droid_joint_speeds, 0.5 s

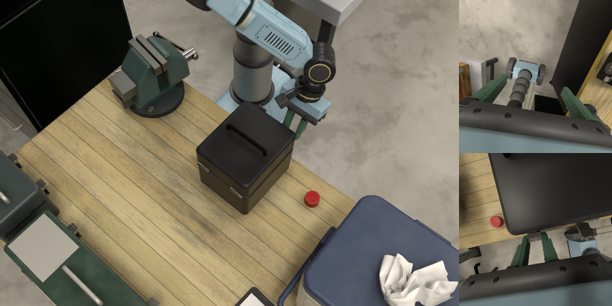R joints -43 136 21 98 -75 67 -58, 454 -433 125, 0 -31 -95, -100 0 0, 24. L joints 121 2 -87 84 -59 97 -96, 350 -68 316, 0 0 -100, 0 -100 0, 110. Torso joints 329. Camera 740 -990 1123, -32 36 -88, 76 65 -1

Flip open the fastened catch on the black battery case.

[-0.19, 0.10, 0.18, 0.11, -0.41, 0.26, 0.42, 0.81, -0.01, 0.00, 0.00, 0.01, -0.01, -0.01, 0.00, 0.00, 0.005]
